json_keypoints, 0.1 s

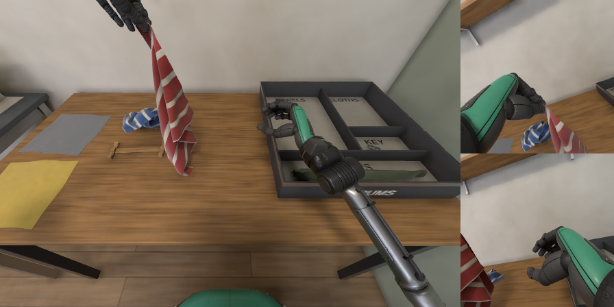R 510 -90 239, 55 74 -37, 79 -32 53, 31, tips 15 24 124, 21 69 125, 4 69 125, -13 70 122, -28 72 109. L 562 175 438, 47 -23 -85, -88 -12 -46, 0, tips 15 -40 126, 23 -50 126, 4 -50 127, -13 -46 122, -28 -49 109. Base. Head 0 43. Camera 120 0 535, 67 0 -74, 0 -100 0
{"right": {"points": [443.8, -178.9, 283.5, 490.5, -81.5, 225.4, 530.3, -97.8, 252.1], "thumb": [14.8, 23.7, 124.4], "index": [20.9, 69.5, 125.1], "middle": [3.6, 69.4, 125.0], "ring": [-12.6, 69.8, 121.6], "little": [-27.6, 71.5, 109.4]}, "left": {"points": [505.4, 202.9, 539.7, 553.4, 173.9, 433.1, 571.1, 176.4, 442.3], "thumb": [14.8, -40.4, 125.9], "index": [22.7, -49.9, 125.6], "middle": [4.0, -49.9, 127.2], "ring": [-12.8, -46.5, 121.7], "little": [-27.5, -49.4, 109.5]}, "base": [0.0, 0.0, 0.000], "head": [-0.001, 0.749]}

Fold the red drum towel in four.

{"right": {"points": [443.8, -178.9, 283.5, 490.3, -81.4, 225.3, 530.5, -97.9, 252.2], "thumb": [14.9, 23.8, 124.4], "index": [20.8, 69.9, 125.1], "middle": [3.6, 70.0, 125.4], "ring": [-12.4, 69.7, 121.7], "little": [-27.5, 71.6, 109.3]}, "left": {"points": [505.5, 203.0, 539.5, 553.4, 174.0, 432.9, 571.2, 176.5, 442.1], "thumb": [17.6, -67.8, 115.1], "index": [19.6, -35.5, 119.7], "middle": [4.6, -41.4, 122.6], "ring": [-12.8, -47.2, 121.7], "little": [-27.6, -49.3, 109.5]}}
